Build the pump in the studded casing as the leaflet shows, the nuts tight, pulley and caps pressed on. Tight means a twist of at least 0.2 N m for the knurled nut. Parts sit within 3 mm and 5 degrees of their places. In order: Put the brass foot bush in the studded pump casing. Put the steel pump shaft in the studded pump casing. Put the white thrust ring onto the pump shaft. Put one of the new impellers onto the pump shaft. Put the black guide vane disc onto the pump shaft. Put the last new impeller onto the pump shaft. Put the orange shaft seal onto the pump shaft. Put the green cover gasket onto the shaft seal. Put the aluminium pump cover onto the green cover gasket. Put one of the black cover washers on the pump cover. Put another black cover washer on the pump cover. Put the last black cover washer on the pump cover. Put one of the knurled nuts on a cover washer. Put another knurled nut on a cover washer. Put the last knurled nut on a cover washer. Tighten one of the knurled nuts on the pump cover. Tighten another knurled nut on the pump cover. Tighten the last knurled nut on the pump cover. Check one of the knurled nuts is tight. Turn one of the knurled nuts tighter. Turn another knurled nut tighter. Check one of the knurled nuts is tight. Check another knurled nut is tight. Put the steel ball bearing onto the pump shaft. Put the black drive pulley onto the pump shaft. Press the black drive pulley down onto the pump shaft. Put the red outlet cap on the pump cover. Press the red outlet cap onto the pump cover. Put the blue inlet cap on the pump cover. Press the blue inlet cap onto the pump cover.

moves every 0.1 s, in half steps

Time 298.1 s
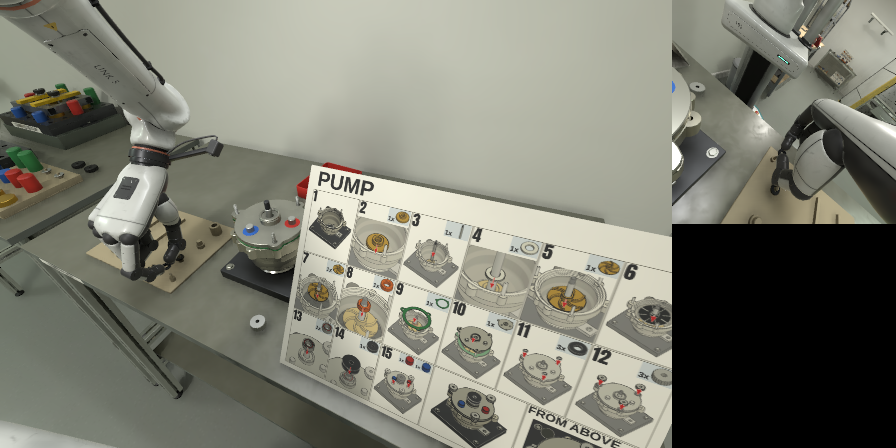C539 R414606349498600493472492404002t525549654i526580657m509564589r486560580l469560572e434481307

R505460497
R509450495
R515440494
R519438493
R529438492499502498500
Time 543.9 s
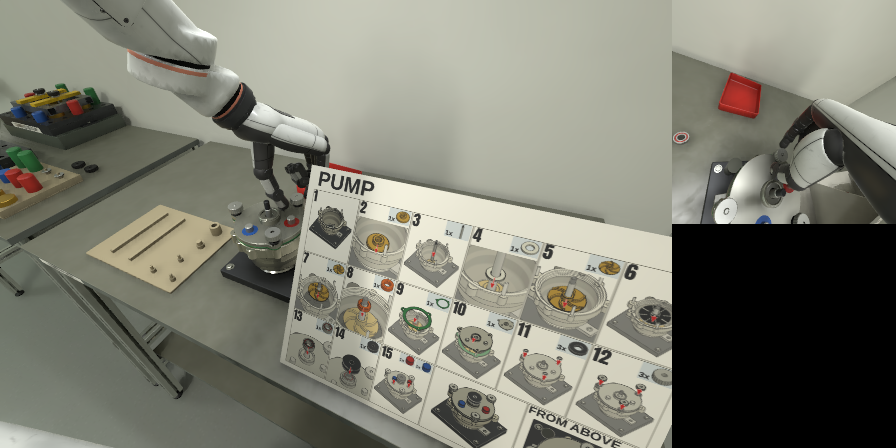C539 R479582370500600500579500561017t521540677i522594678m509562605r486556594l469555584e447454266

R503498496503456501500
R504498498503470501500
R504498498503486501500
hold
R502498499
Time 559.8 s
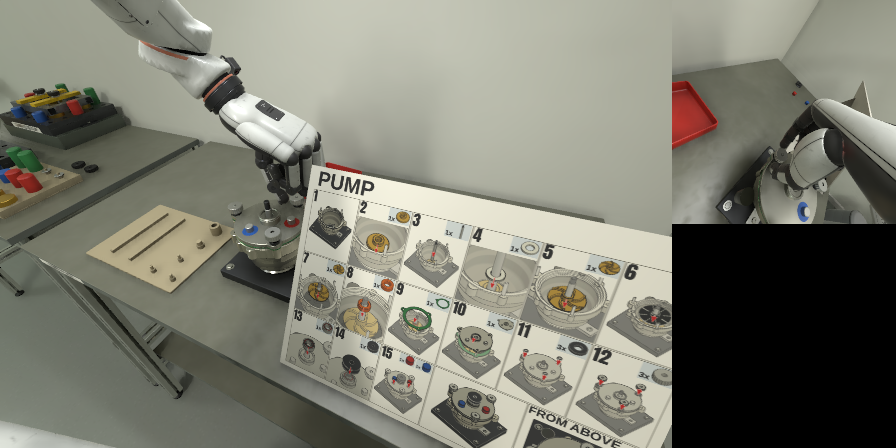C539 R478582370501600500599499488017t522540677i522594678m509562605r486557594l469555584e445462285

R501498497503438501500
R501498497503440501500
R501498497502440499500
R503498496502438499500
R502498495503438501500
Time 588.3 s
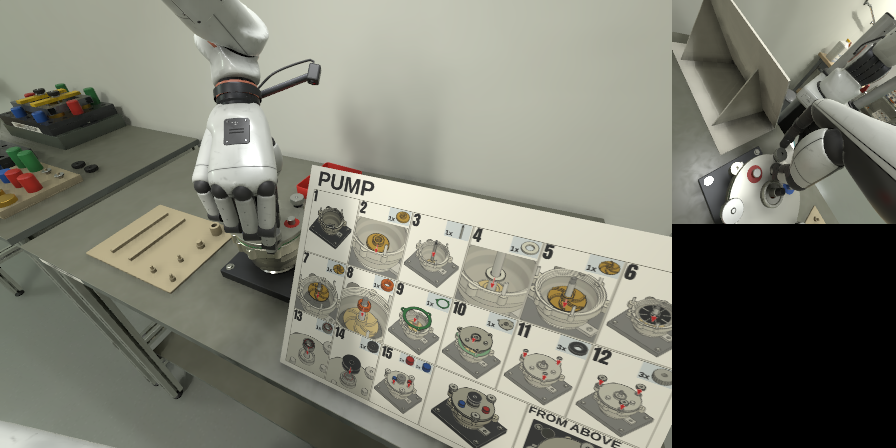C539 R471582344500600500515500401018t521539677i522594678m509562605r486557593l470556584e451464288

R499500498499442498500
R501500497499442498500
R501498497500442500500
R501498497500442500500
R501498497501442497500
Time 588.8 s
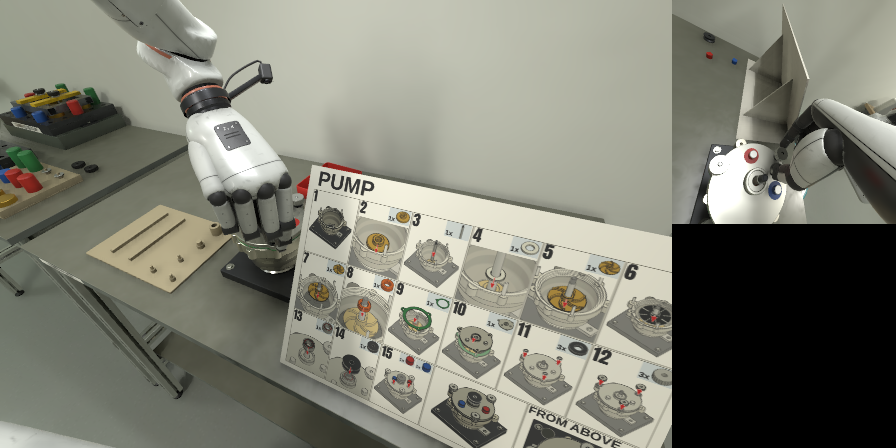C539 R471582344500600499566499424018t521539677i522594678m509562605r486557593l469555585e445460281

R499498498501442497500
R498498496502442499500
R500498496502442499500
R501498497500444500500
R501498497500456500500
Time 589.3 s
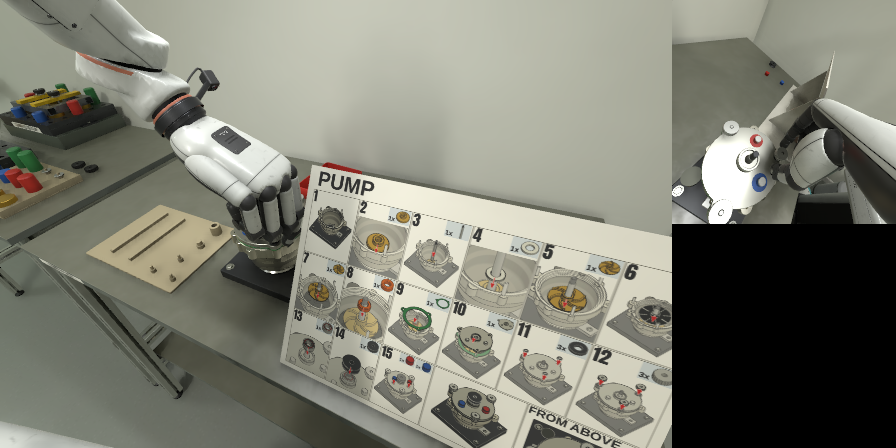C539 R471582344501600500596499471018t521539677i521594678m509562605r486557593l469555585e443454268

R499498498502468499500
R499498498502484499500
hold
R502498499
Rt500504500i500496500
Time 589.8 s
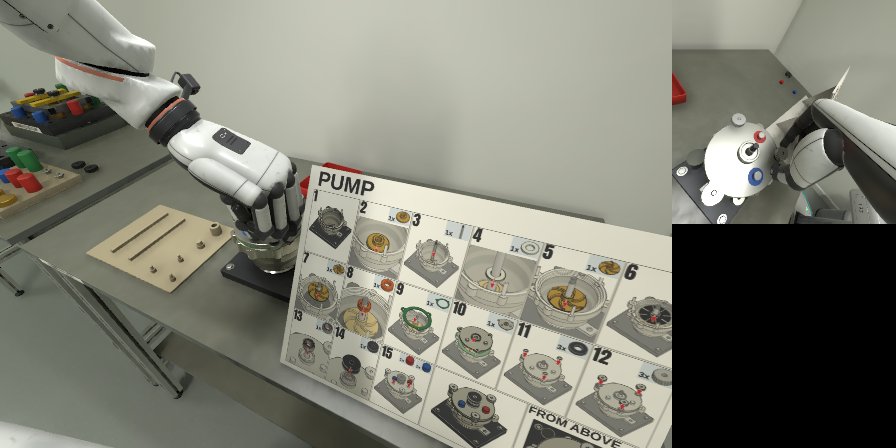C539 R471582344501600500599499486018t521539677i521594678m509562605r486557593l470555585e443453264

Rt500506500i500494500
Ri500494500
Rt500505500i500498500
Rt500505500i500499499
Rt500502499i501494498
Rt501506498i502489498m500500498r499501498l501501498
Rt501510496i502484496m500499495r499500496l501501496
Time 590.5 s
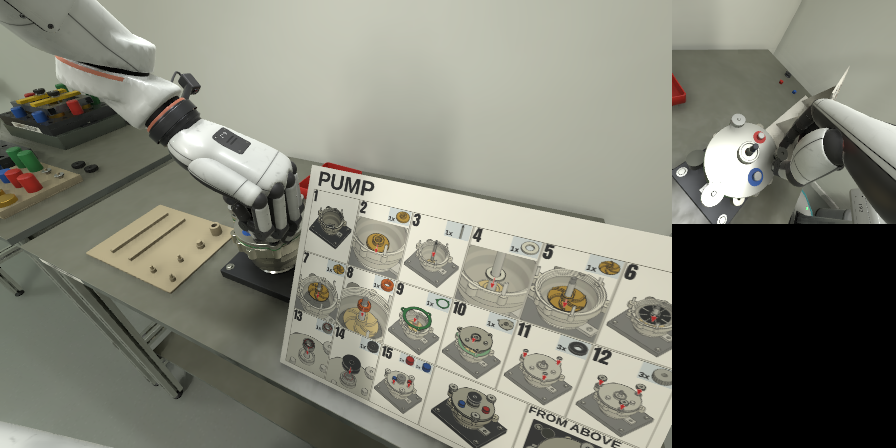C539 R471582344501600500599499485009t521546677i522590678m509562605r486557593l470555584e443453264

Rt501512497i502484496r500500496
R500498500500512500500m500500495r500500496l501501496
R500498500500526500500t501512497m500500495r500500496l501501496
R500498500500540500500r500501496
R499498498500554500500m500500496r500501496l500501497
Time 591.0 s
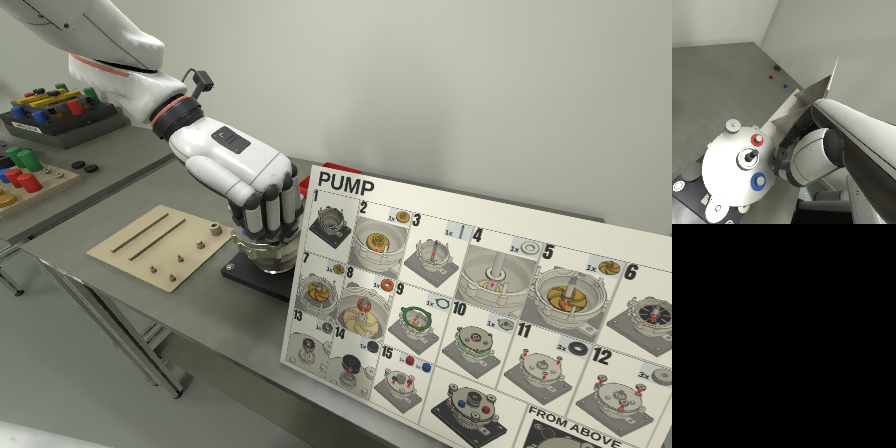C539 R471582344502600500595499467008t520546677i522588678m509562597r486557586l470557578e443455269

R499500498501558502500m500500496r500501496l500501497
R499500498501558502500
R499498498498558501500t503512497m500500496r500501496l500501497
R499498498498558501500
R499498498499558503500m500501497r499502498l500501498
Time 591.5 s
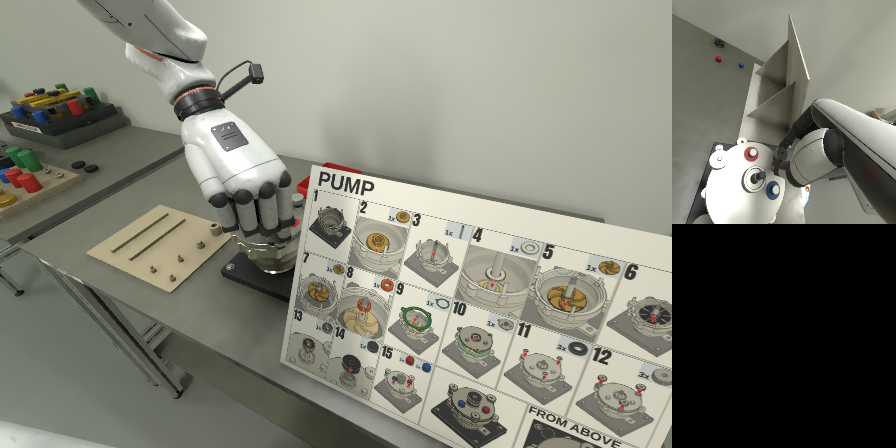C539 R471582344502600500562499422008t521546677i522588678m509562591r486559581l470559573e445460281

R499498498501560502500
R502498499501558502500m500502498r499502499
R502498499501556502500
R501498497500558500500
R501498497501558502500
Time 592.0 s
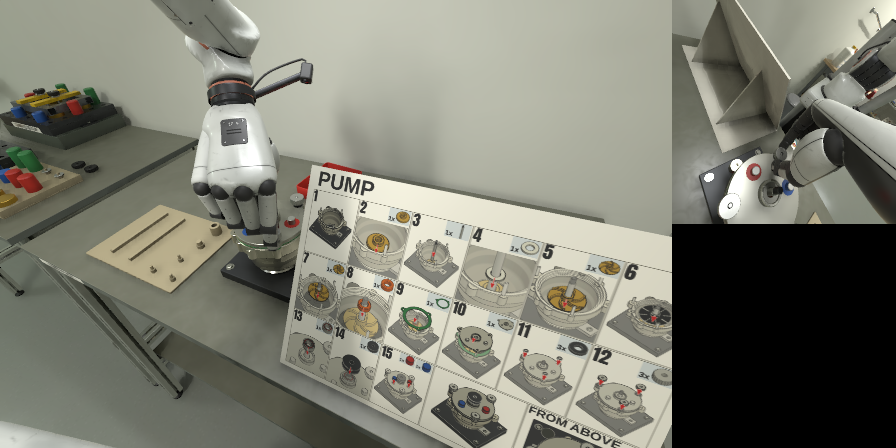C539 R470582344502600499510499400009t521546677i522588678m509564589r485561580l469559573e451465289

R501498497501556502500
R501498497501558502500
R501498497501558502500
R501498497501558502500
R501498497501558502500
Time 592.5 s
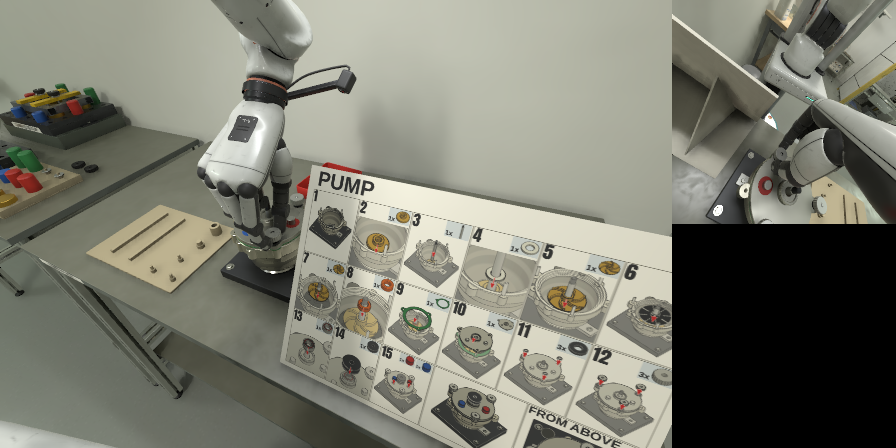C539 R470582345501600498455499411009t521545677i522587678m509564589r485561580l469559573e458466290

R501498497501554502500
R501498497503544501500
R501498497503532501500
R501498497503516501500
hold
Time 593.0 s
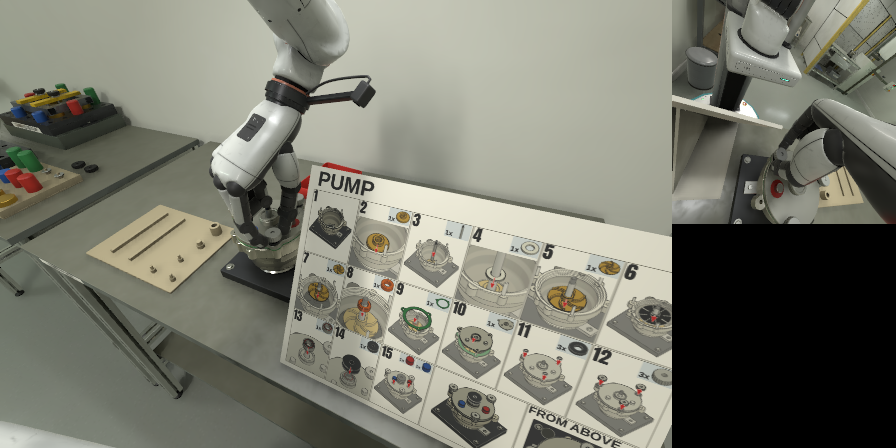C539 R471582345500600498425499433009t521546677i522587678m509564589r485561580l469559573e462465288

R499498498501500502500t502511497i502490497r500501499l500500499
Rt502507498i501493498
Rt502506498i501495498m500500501r500500501l500500501
Rm500499502l501499502
Rm500499503r500499502
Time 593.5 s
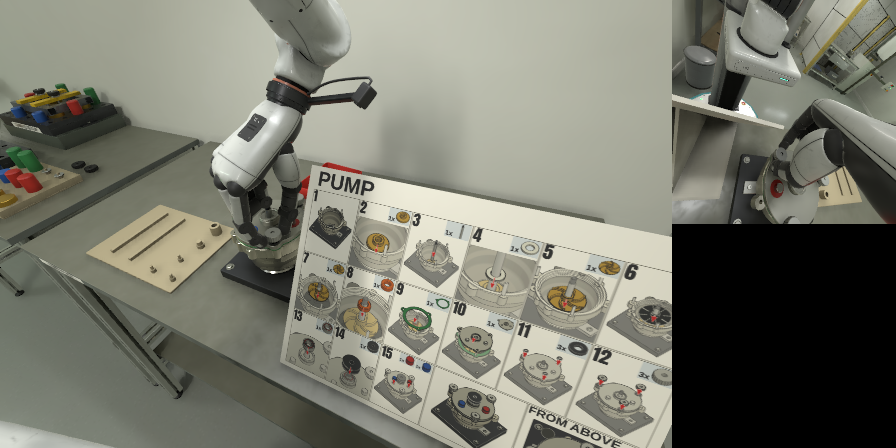C539 R471582345499600499425499433010t522545676i522588678m509563590r486561581l469559573e462465288

R500496496i500494499
hold
R498498496
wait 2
Rt501506499i501496499m500500501r500500501l501500501
Rt500502500i500499500r500500501l500500501
Rt500499500i500501500m500500499r500500499l500500499
Rt500499500m500500499r500500499l500500499
Rt500498500i499502500
Rt500498500i499503500
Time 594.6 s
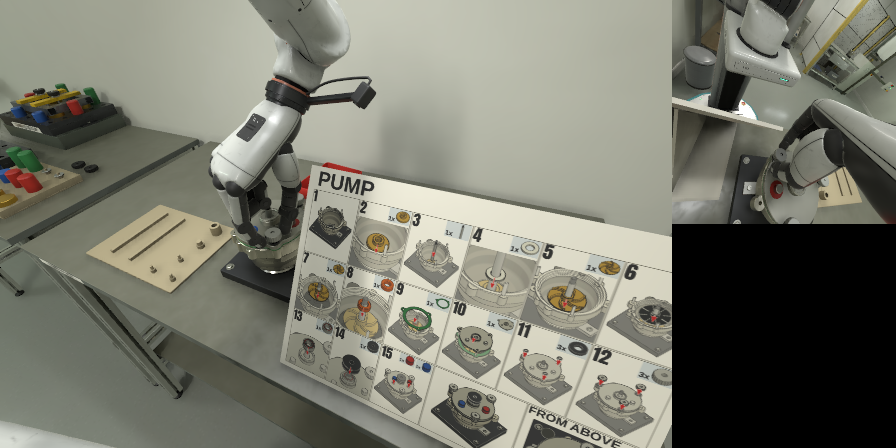C539 R470582345499600499425499433013t521542677i522589678m509563591r486560581l469558574e462465287

Rt500496500i499504500
R501498497i500504500m500500501r500500501l500500501
Rt500499500m500499507r500499503l501498505
Rm500500506r500496505l501499505
R499498498500498500500m500500504r500498508l501499503
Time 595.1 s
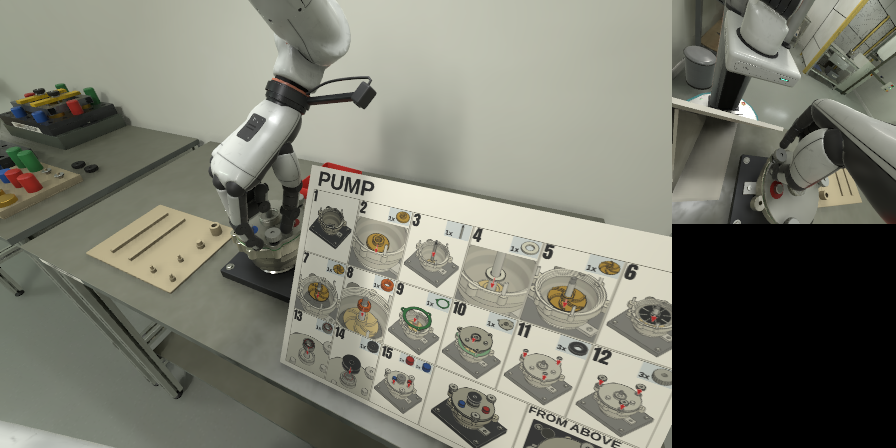C539 R470582345499600499426499433018t521539677i522594679m509562597r486557585l469557578e462465287

R499498498500488500500m500500503l500500502
R499498498502474499500m500500503r500501505l500500502
R499500498502458499500r500500503l500500502
R499500498500446500500m500500503r500500503l501500502
R499500498497442499500m500500503l500500502
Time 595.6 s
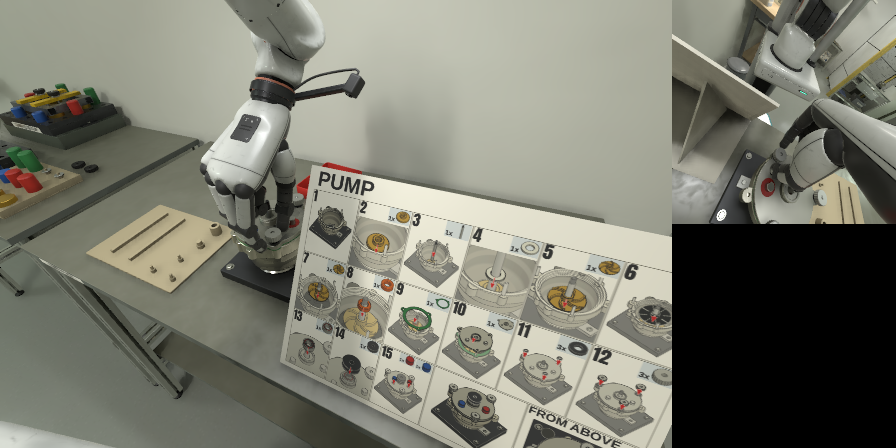C539 R470582345499600500454499411018t521539677i522594679m509562601r486557593l469557581e459466289

R501498497499442498500m500500503l500500502
R501498497499440498500m499500503r500500501l500500502
R501500497499442498500m499500503
R501500497499442498500l501499501
R500498496499442498500m500500502l501499501
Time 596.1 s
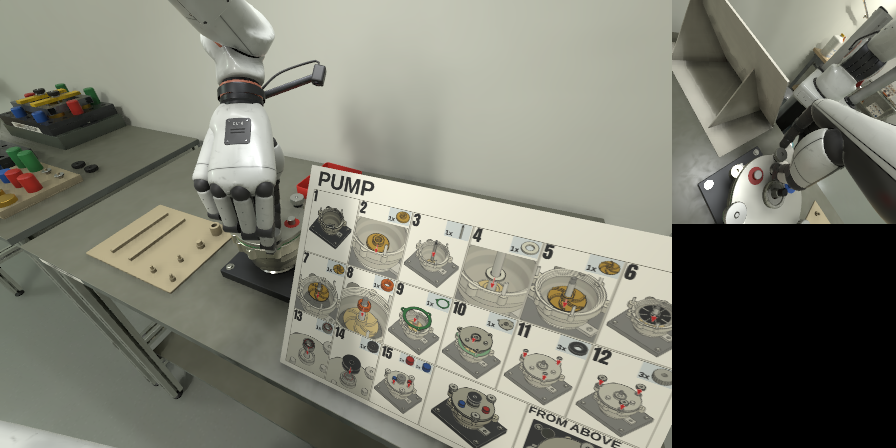C539 R471582344500600499509499400017t521539677i522594679m509561605r486557594l469556583e452465289

R498498496499442498500
R499500498499440498500l500499501
R499498498499442498500
R499498498502442499500
R501498497502442499500
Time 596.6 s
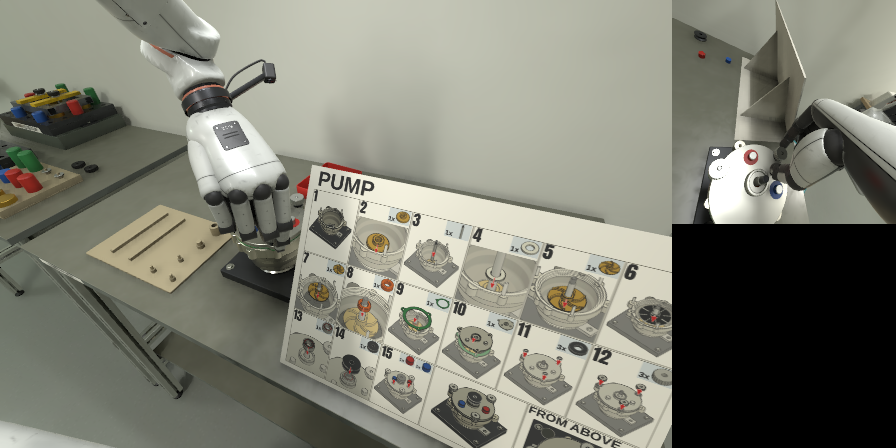C539 R470582344500600500561500421017t521539677i522594679m509561605r486557594l469555584e446460283

R500498496499442498500
R501498497499444498500
R501498497502442499500
R501498497502442499500
R499496498500444500500
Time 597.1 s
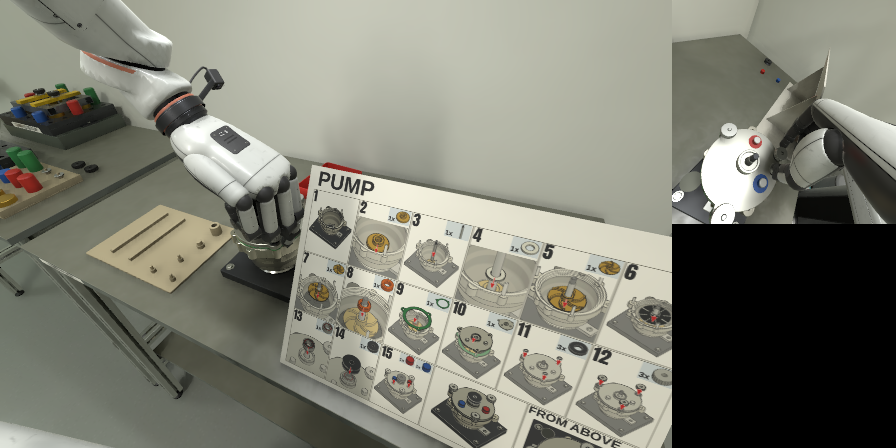C539 R471582344501600500594499466017t521539677i522594679m509561605r486557594l469555584e443455270

R501498497500456500500
R501498497502468499500
R501498497502484499500
hold
hold
Rt500504500i500495500
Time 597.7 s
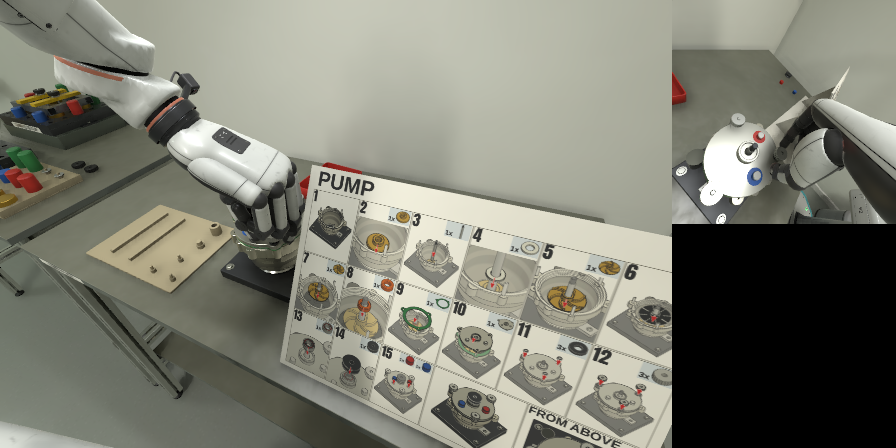C539 R471582344501600500599499486017t521539677i522594679m509561605r486557594l469555584e443453263

Rt500506500i500493500
Rt500506500
Rt500506499i500498499
Rt500505500
Rt500502499i501494498
Rt500506498i501488498m500500497r500500498l501501498
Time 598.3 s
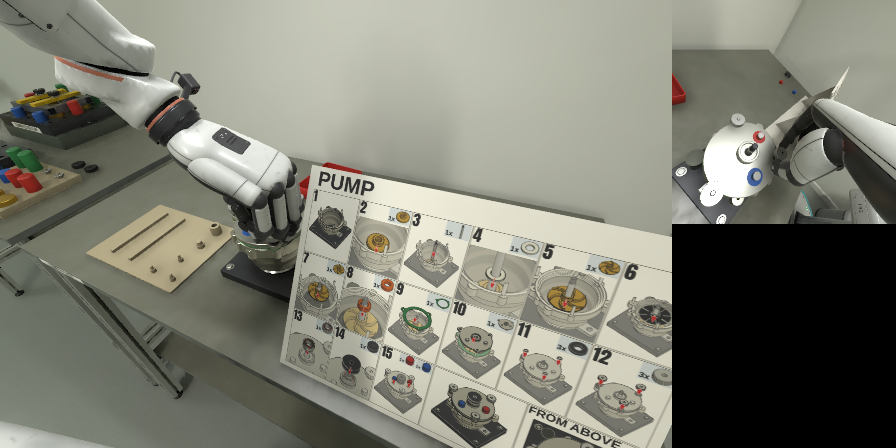C539 R471582344501600500599499486009t521546677i522590678m509562606r486557594l469555584e443453263

Rt501510496i502484496m500499495r500500496l501501496
R500498500500502500500t501512497i502484496r500500496
R500498500500512500500t501512497m500500495r500500496l501501496
R499498498500526500500m500500495r500500496l501501497
R500498500501542502500r500500496l501501497
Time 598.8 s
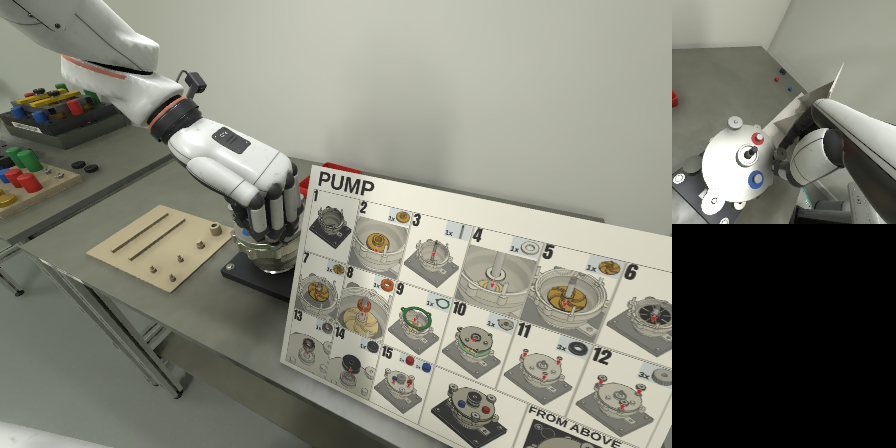C539 R471582344502600500597499476008t521546676i522588679m509562599r486557588l470557579e443454266

R500500500501554502500m500500496r500501496l500501497
R500500500500558500500m500500496r500501496l500501497
R500498500500560500500
R500498500498560501500m500500496r499501496l500501497
R500498500499558503500
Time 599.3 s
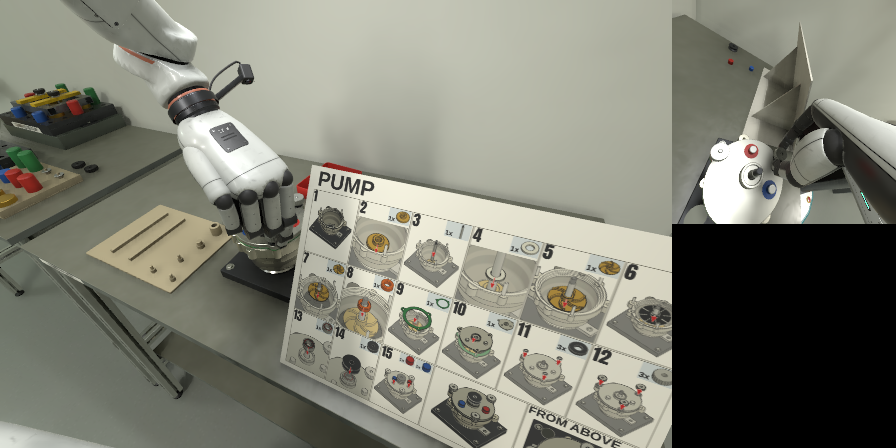C539 R471582344502600500570499429008t521546677i522588679m509562593r486558583l470558575e444459279

R499498498501558502500m500501497r499501497l500501498
R499498498500558500500
R500500500500558500500m500502498r500502498
R502500499501558502500
R501498497501558502500
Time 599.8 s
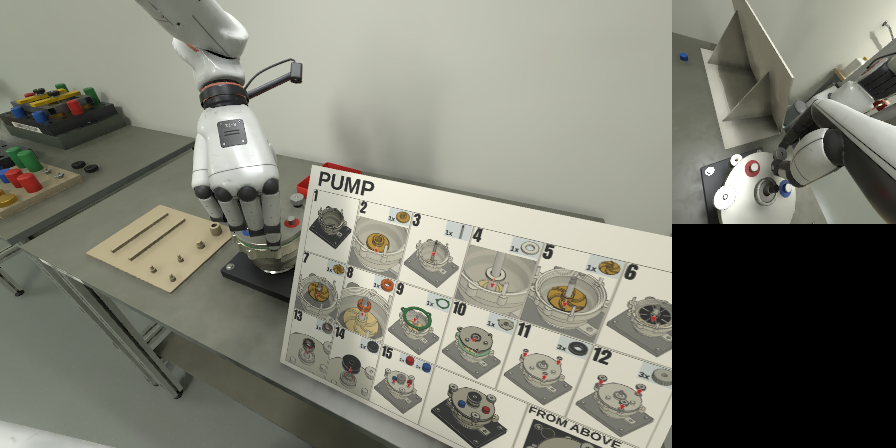C539 R470582344502600499521499402009t521546677i522588679m509564590r486560580l469559573e449464288

R501498497501558502500
R501500497501558502500
R501498497501558502500
R501498497501558502500
R501498497501558502500
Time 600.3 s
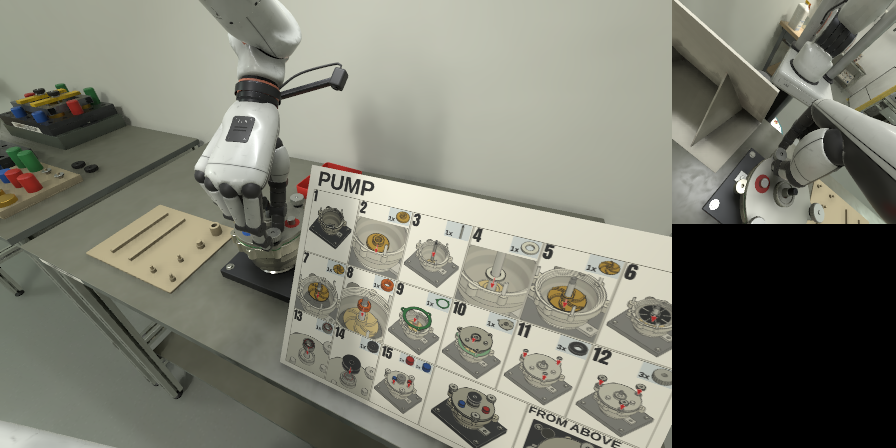C539 R470582345501600498465499406009t521545677i522587678m509564589r486560580l469559573e456466291

R501498497501558502500
R500498496501556502500
R500498496503546501500
R500500496503532501500
R500500496503516501500
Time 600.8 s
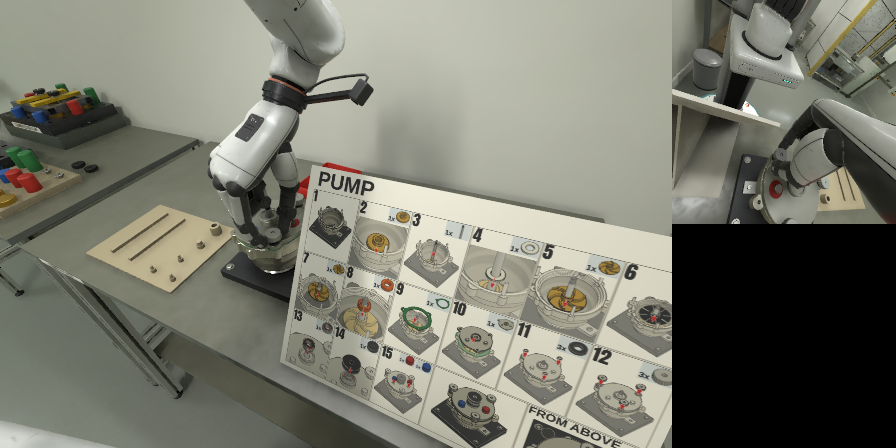C539 R470582345500600498427499432009t521545677i522587678m509564589r486560580l469559573e461465288

Rt503514496i502488496r499501499
R499498498501500502500
hold
hold
R500498496t501510498i501491498
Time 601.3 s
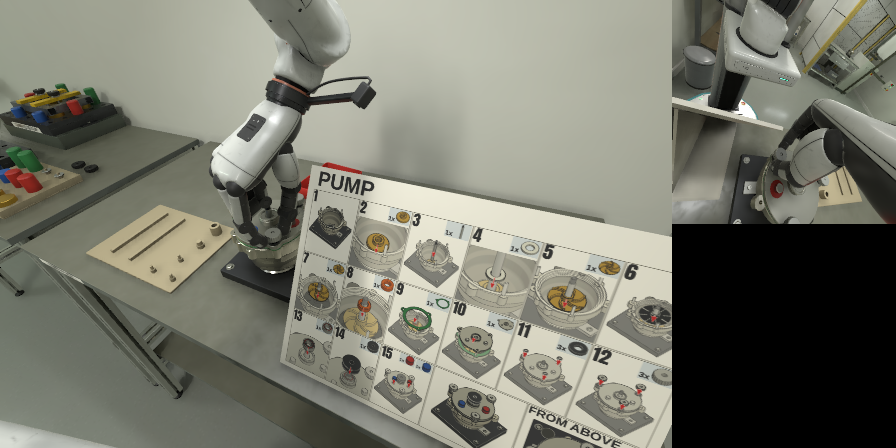C539 R470582345500600499425499434009t522545677i522587678m509564589r485561579l469559573e462465287

Rt500503499i500497499
Rt500499500i500501500l500500501
Rt500499500i500501500l500500501
Rt500499500i500502500l501500500
Rt501498500i500503500l501500500
Rt501496500i500505500m500499502r500499502l501499501
Rt500496500i499504500m500501505l500499502
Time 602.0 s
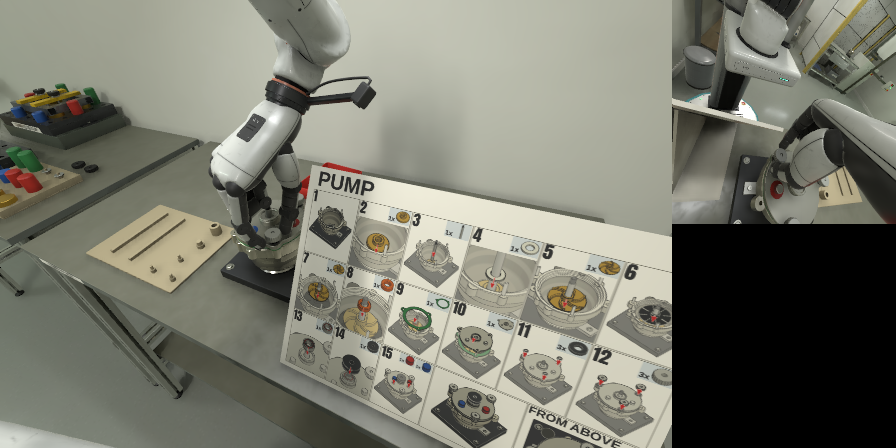C539 R470582345500600499425499434015t522541677i522591678m509564590r485561580l469559573e462465287

Rt499498500m500500507r501497509l501496505
Rm500496508r500498506l501497508
R499500498500498500500t500501500m499498509r501496506
R499500498500486500500r500498505
R499498498500474500500m499502505l501500503
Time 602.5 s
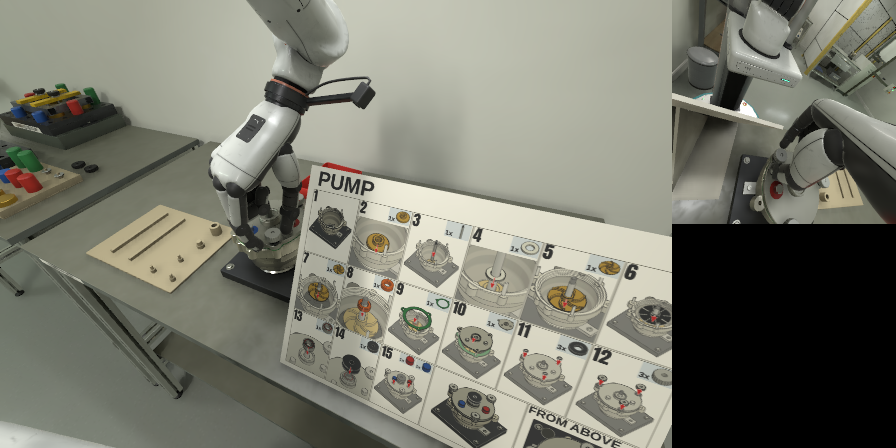C539 R470582345500600499428499430017t521539677i522594678m509561601r486556589l469555582e461465288

R499498498500458500500m500500503r500501505l501500503
R499500498500446500500m500500503r500501502
R499500498500442500500r500501502
R499500498499442498500
R499500498499442498500
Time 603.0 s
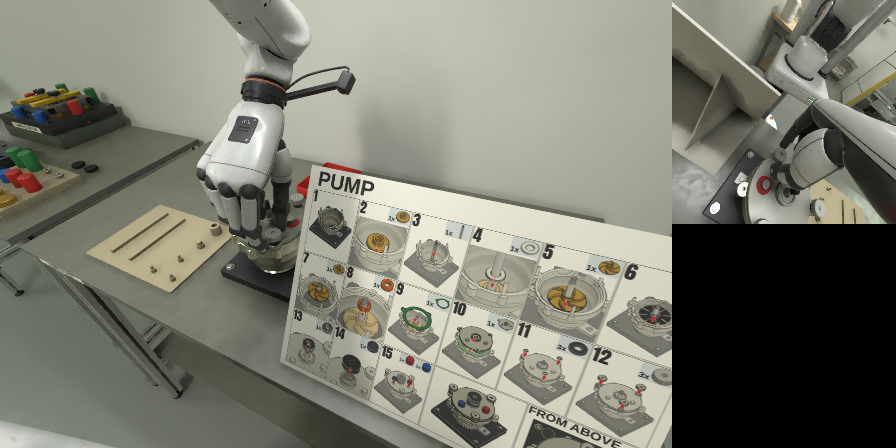C539 R470582345499600499469499405017t522540677i522594678m509562605r486557594l470555585e456466290

R499498498499440498500
R501498497499440498500
R500498496499442498500
R500500496499442498500
R499500498502442499500
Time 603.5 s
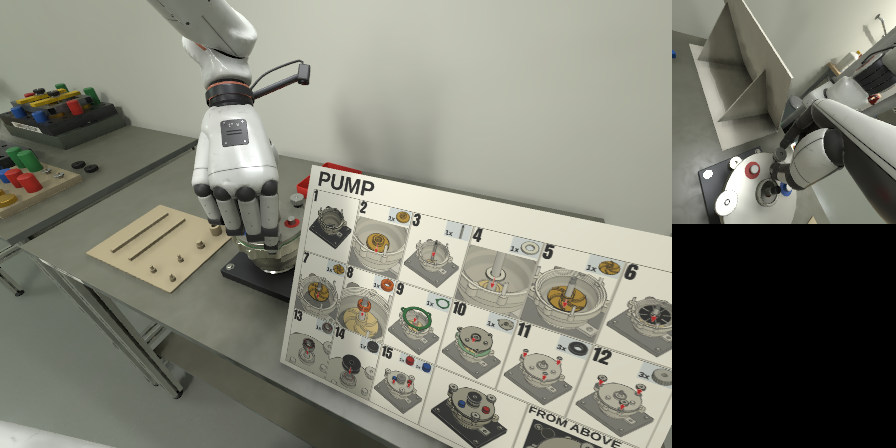C539 R470582344500600499526499403017t522540677i522594678m509562605r486557594l470555585e449463288

R499498498502442499500
R501498497499442498500
R499498498499442498500
R499498498500442500500
R501498497502442499500
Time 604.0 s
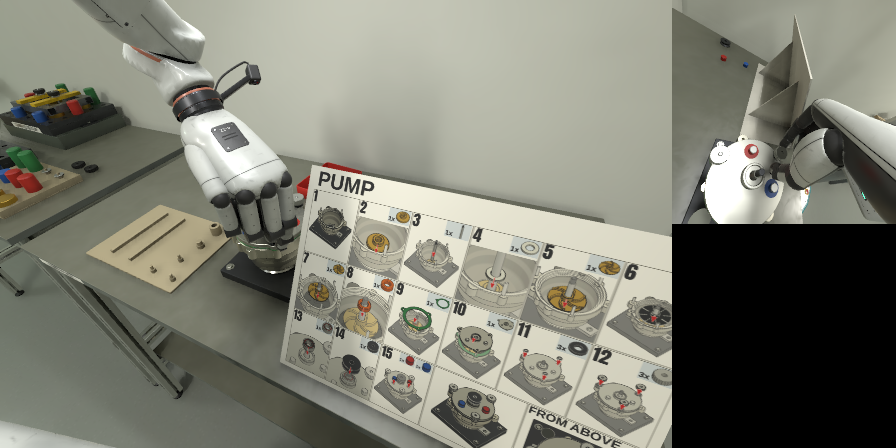C539 R470582344500600499574499432017t522540677i522594678m509562605r486557594l470555585e444458278

R501498497502442499500
R501498497501442497500
R501498497501446497500
R501498497500456500500
R501498497500468500500
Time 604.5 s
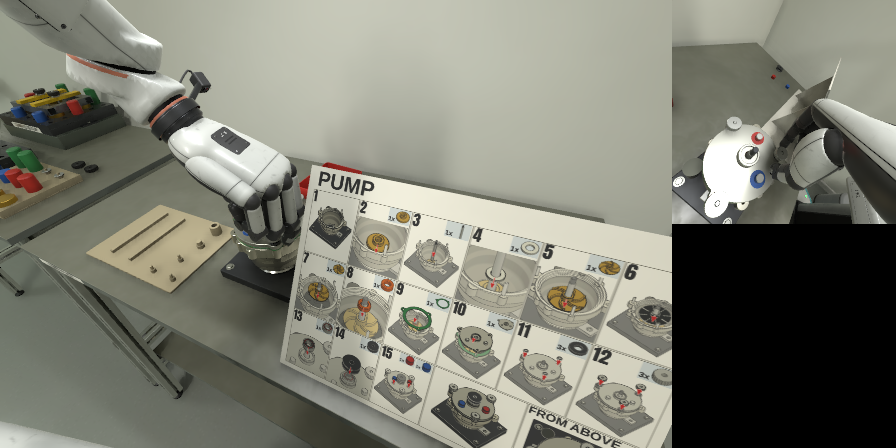C539 R471582344501600499598499478017t522540677i522594678m509562605r486557594l470555585e443454266

R501498497502482499500
hold
hold
Rt499504500i500496500
Rt500506500i501494500
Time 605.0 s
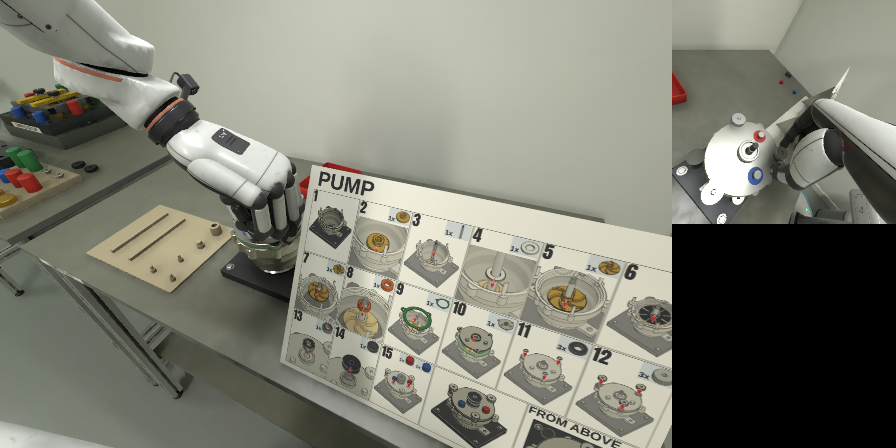C539 R471582344501600500599499486016t522540677i521593678m509562605r486557594l470555585e443453263

Ri501494500
Rt500506500i500499500
Rt500505499
Rt500503499i501493499
Rt501507498i502488497m500500496r500501497l500501497
Rt501511496i503483495r500500496l501500496
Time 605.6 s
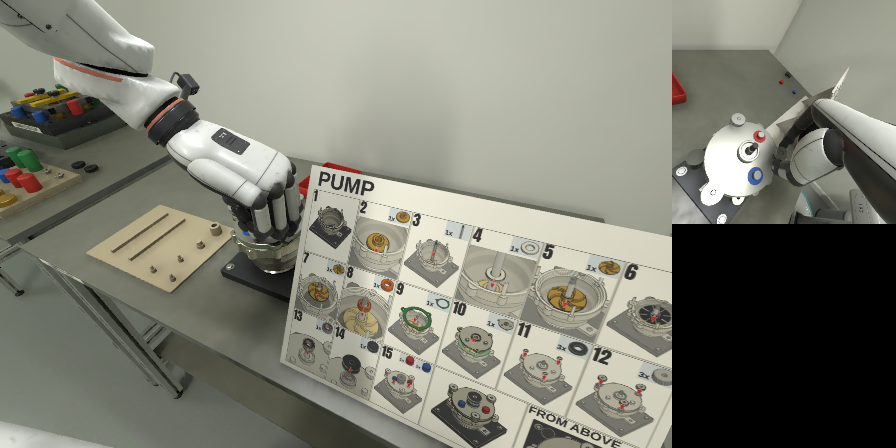C539 R471582344501600500599499486009t522546677i522590679m509562605r486557593l470556584e443453263

R500498500500502500500m500500495r500500496l501501496
R500498500500512500500m500500495r500500496l501501496
R498498501501526502500t501512497i502486496r500500496l501501496
R498498501501542502500m500500496r500500496l500501497
R498498501500554500500m500500496r500501496l500500497
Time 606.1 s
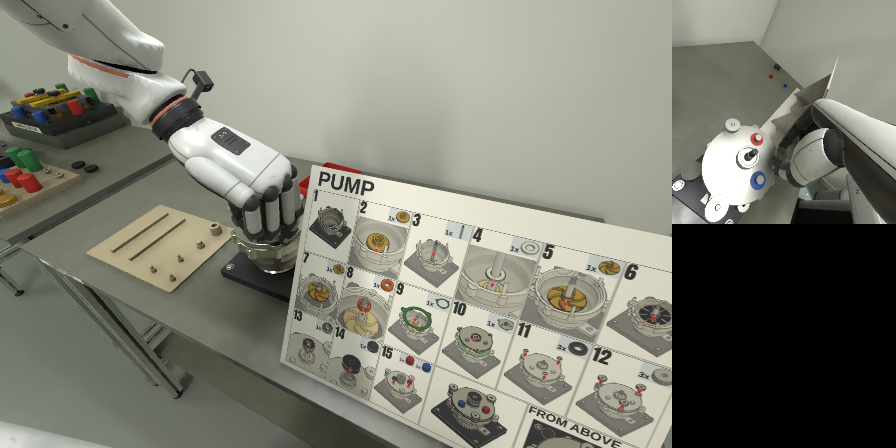C539 R471582344501600500594499467008t521546676i522588678m509562597r486557586l471557577e443454268

R498498501500558500500m500500496r500501496l500500497
R499498498500560500500m500500496r500501496l500501497
R499498498499560503500t503512497m500500496r499501497l500501497
R499498498499558503500
R500498500500558500500m500501497r499502498l499501498
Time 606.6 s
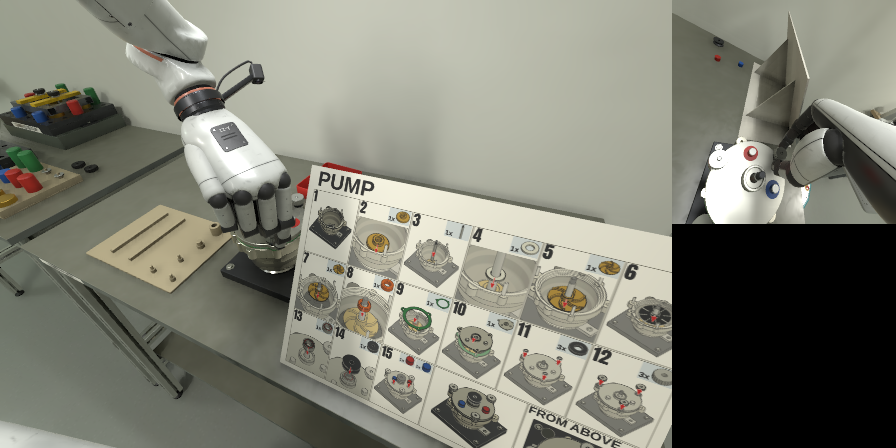C539 R470582344501600500562499422008t521546677i522588678m509562591r486558581l470558573e445460281

R499500498500558500500
R501500497501558502500
R501498497499558503500m500501499r500502499
R501498497499558503500
R501498497501558502500
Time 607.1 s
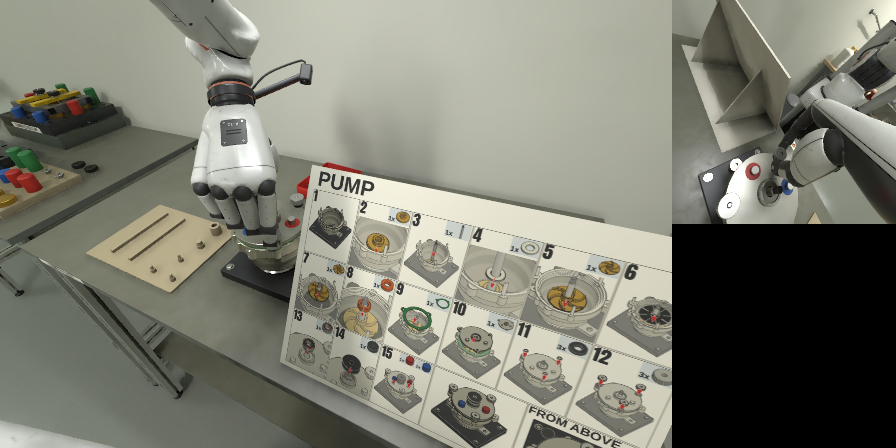C539 R470582344501600499510498401009t522546677i522588678m509564589r486561579l468559572e451465289

R501498497501558502500
R501498497501558502500
R500498496501558502500
R500498496501558502500
R500498496501556502500i501489497
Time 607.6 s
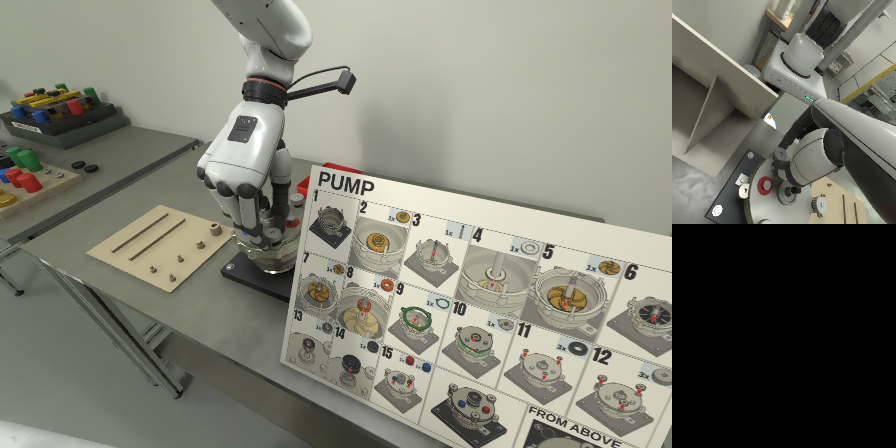C539 R470582345500600498455499411009t521545677i522587678m509564589r486561579l468559572e458466290

R500498496501554502500
R500498496503546501500t503513496
R500498496503534501500
R500498496501518502500
hold
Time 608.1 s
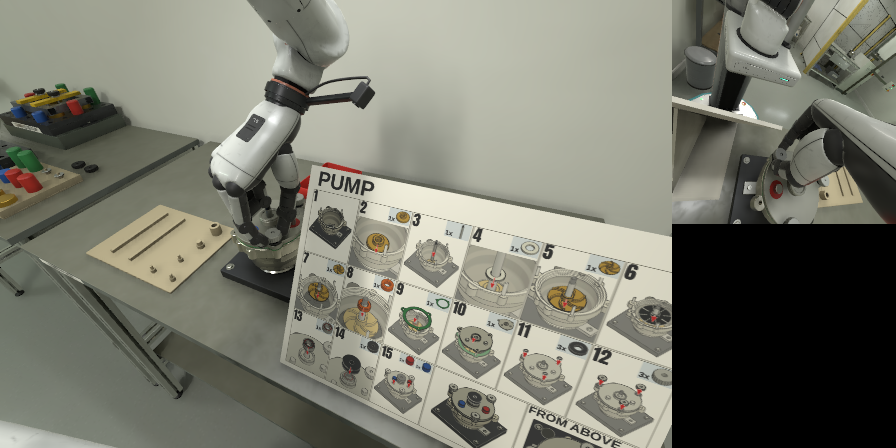C539 R470582345500600498425499434007t521546676i522585677m509564589r486562579l469559572e462465288

hold
R499498494502498499500t502507499i501496499
Rt499500500i500499500
Rt500499500i500501500
Rt500499500i499502500
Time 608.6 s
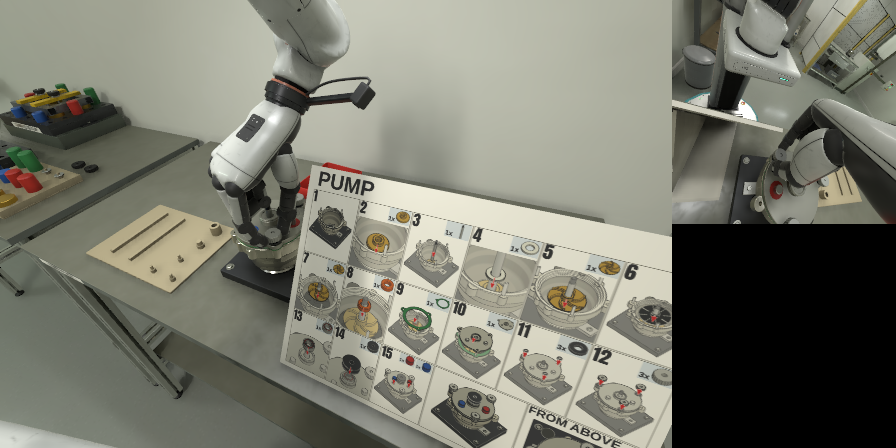C539 R470582345500600499425499434010t520544677i522585678m509564589r486562579l469559572e462465287

Rt501499500i500503500
Rt501498500i500503500
Rt501496499i500505500m500498506r500497504l501498505
Ri499505500m500497510r500498504l500498504
Rt500498500m500497511r500497509l501497508
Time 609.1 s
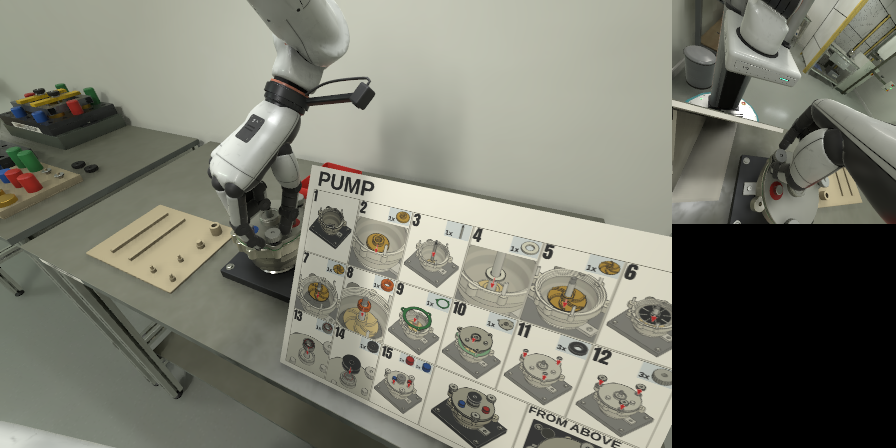C539 R470582345500600499425499433015t521540676i522591678m509562594r486559582l469557575e462465287

Rm500497506r500499505l500499505
R501498497500494500500m500500503r500499508l501499507
R502498499500482500500m500500503r500499506
R500498500500466500500l500500504
R500500500500452500500m500501503
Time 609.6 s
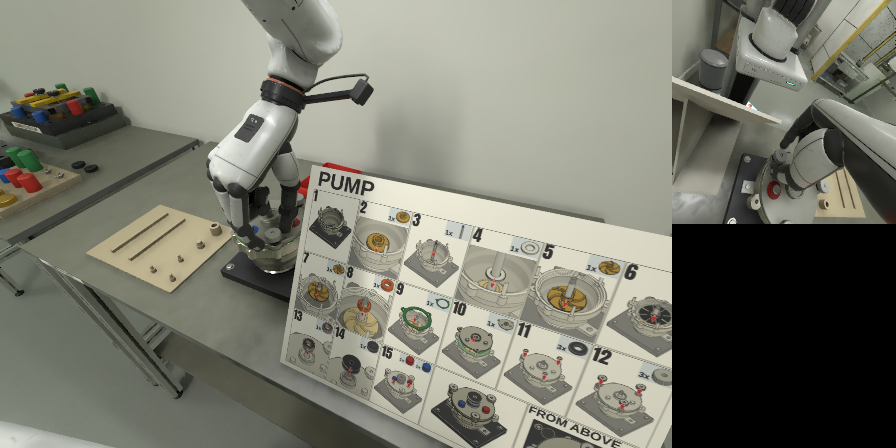C539 R470582345499600499436499424016t521539677i521593678m509560602r486557593l470556584e460465288

R499500498500442500500m500501502r500500501l500500501
R499500498499440498500m500501502
R499500498499440498500m500501502
R501500497499442498500
R501498497499442498500
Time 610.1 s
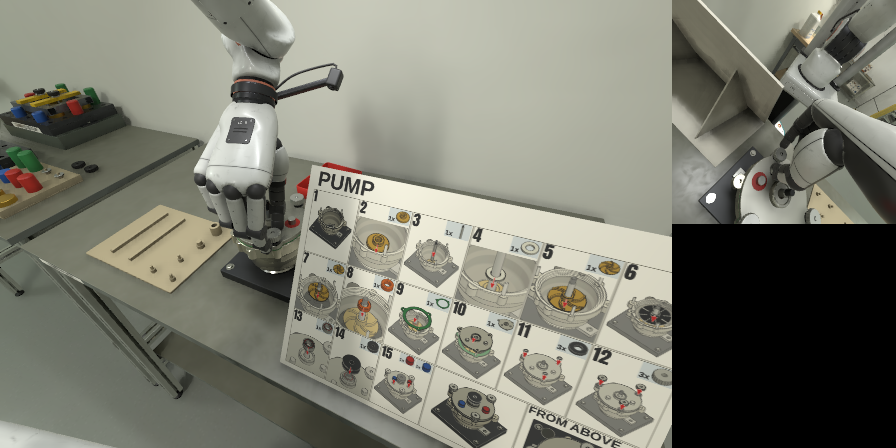C539 R470582344499600499481499402017t521539677i521593678m509561605r486557594l470556585e454465290

R499498498499442498500
R499498498499442498500
R498498496499442498500
R501498497501442497500
R501498497502442499500
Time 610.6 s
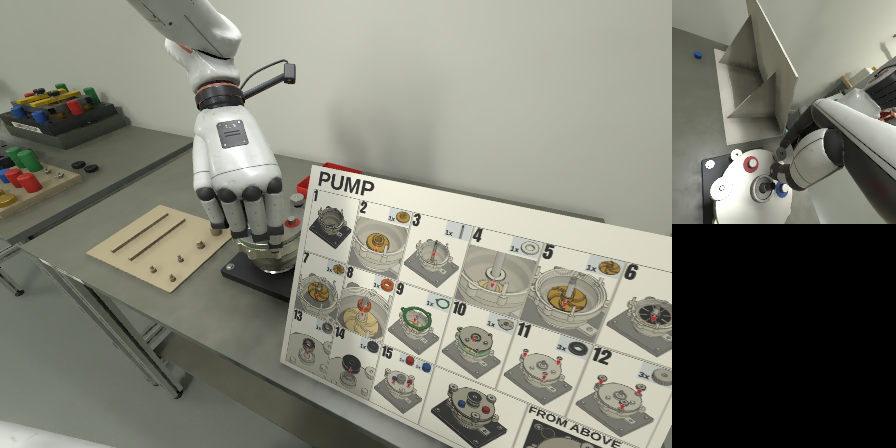C539 R470582344501600499541499409017t521539677i521593678m509561605r486557594l470556585e447462285

R499498498500440500500
R499498498499442498500
R499498498501442497500
R502498499502442499500
R501498497500442500500
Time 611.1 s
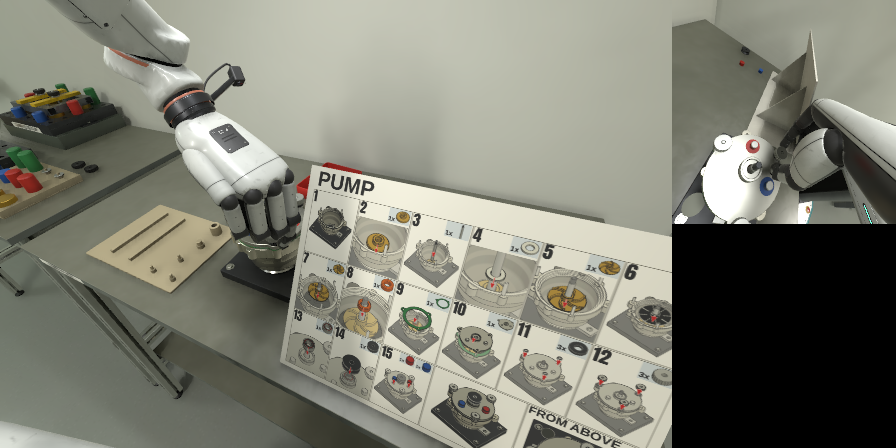C539 R471582344501600500584499446017t521539677i521593678m509562605r486557594l470556585e444457275

R501498497500442500500
R501498497502450499500
R501498497502460499500
R499498498502476499500
hold
